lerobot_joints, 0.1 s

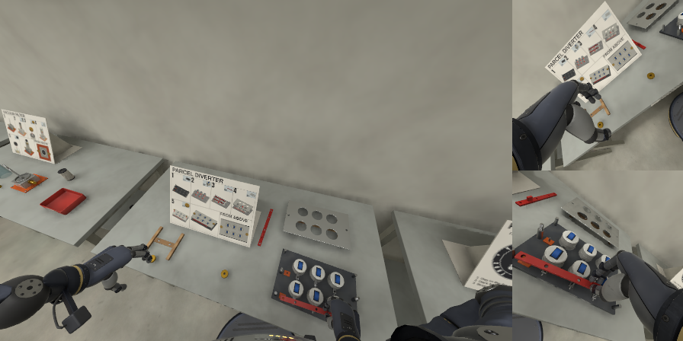R joints 23 54 -119 127 -35 -98 135, 181 -238 82, 12 -1 -99, 91 -39 11, 1, tips 14 38 125, 24 53 126, 7 55 126, -10 43 56, -22 42 51. L joints -14 116 -49 140 -40 -22 121, 279 339 245, 0 0 -100, -90 44 0, 63, tips 15 -8 124, 24 -86 125, 6 -85 125, -10 -40 66, -22 -39 59. Torso joints 935. Base. Camera 131 -3 798, 70 -3 -71, -4 -100 0
{"right_j1.pos": 22.5, "right_j2.pos": 53.8, "right_j3.pos": -119.0, "right_j4.pos": 126.8, "right_j5.pos": -34.8, "right_j6.pos": -98.3, "right_j7.pos": 134.8, "right_grip.pos": 1, "right_thumb_x.pos": 14.2, "right_thumb_y.pos": 37.9, "right_thumb_z.pos": 124.6, "right_index_x.pos": 23.8, "right_index_y.pos": 53.3, "right_index_z.pos": 125.6, "right_middle_x.pos": 6.6, "right_middle_y.pos": 55.2, "right_middle_z.pos": 125.5, "right_ring_x.pos": -10.2, "right_ring_y.pos": 42.8, "right_ring_z.pos": 55.5, "right_little_x.pos": -22.1, "right_little_y.pos": 42.1, "right_little_z.pos": 50.6, "left_j1.pos": -13.8, "left_j2.pos": 116.4, "left_j3.pos": -49.5, "left_j4.pos": 140.0, "left_j5.pos": -40.2, "left_j6.pos": -22.3, "left_j7.pos": 120.8, "left_grip.pos": 65, "left_thumb_x.pos": 14.7, "left_thumb_y.pos": -7.9, "left_thumb_z.pos": 124.3, "left_index_x.pos": 24.3, "left_index_y.pos": -85.6, "left_index_z.pos": 125.1, "left_middle_x.pos": 6.3, "left_middle_y.pos": -85.4, "left_middle_z.pos": 125.3, "left_ring_x.pos": -9.8, "left_ring_y.pos": -40.5, "left_ring_z.pos": 65.6, "left_little_x.pos": -21.7, "left_little_y.pos": -39.1, "left_little_z.pos": 59.0, "t1.pos": 935.3, "forward.pos": 0.0, "left.pos": 0.0, "turn_left.pos": 0.0}

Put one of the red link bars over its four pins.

{"right_j1.pos": 22.6, "right_j2.pos": 54.0, "right_j3.pos": -119.0, "right_j4.pos": 127.0, "right_j5.pos": -34.7, "right_j6.pos": -98.2, "right_j7.pos": 134.7, "right_grip.pos": 0, "right_thumb_x.pos": 17.2, "right_thumb_y.pos": 51.8, "right_thumb_z.pos": 119.5, "right_index_x.pos": 21.6, "right_index_y.pos": 44.3, "right_index_z.pos": 121.5, "right_middle_x.pos": 5.6, "right_middle_y.pos": 50.2, "right_middle_z.pos": 122.5, "right_ring_x.pos": -10.6, "right_ring_y.pos": 42.3, "right_ring_z.pos": 56.1, "right_little_x.pos": -21.7, "right_little_y.pos": 42.0, "right_little_z.pos": 50.7, "left_j1.pos": -13.9, "left_j2.pos": 116.4, "left_j3.pos": -49.4, "left_j4.pos": 140.0, "left_j5.pos": -40.2, "left_j6.pos": -22.3, "left_j7.pos": 120.8, "left_grip.pos": 66, "left_thumb_x.pos": 14.7, "left_thumb_y.pos": -8.0, "left_thumb_z.pos": 124.3, "left_index_x.pos": 24.3, "left_index_y.pos": -85.7, "left_index_z.pos": 125.1, "left_middle_x.pos": 6.3, "left_middle_y.pos": -85.6, "left_middle_z.pos": 125.4, "left_ring_x.pos": -9.8, "left_ring_y.pos": -40.5, "left_ring_z.pos": 65.6, "left_little_x.pos": -21.5, "left_little_y.pos": -39.1, "left_little_z.pos": 59.1, "t1.pos": 935.3, "forward.pos": 0.0, "left.pos": 0.0, "turn_left.pos": 0.0}
